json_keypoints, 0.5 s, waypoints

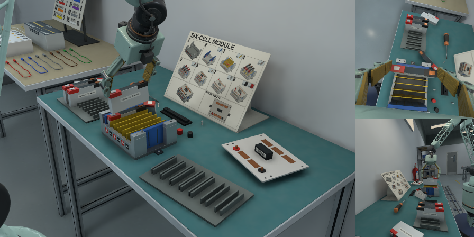R 351 -560 188, 52 -4 -85, 3 -100 6, 147. Camera -680 3 668, 71 -53 -46, -60 -80 0
{"arm": {"points": [288.5, -555.5, 290.8, 348.2, -476.5, 183.1, 353.2, -643.4, 193.4]}}

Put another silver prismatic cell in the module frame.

{"arm": {"points": [258.2, -556.9, 263.9, 315.6, -486.8, 155.3, 320.3, -636.1, 164.5]}}
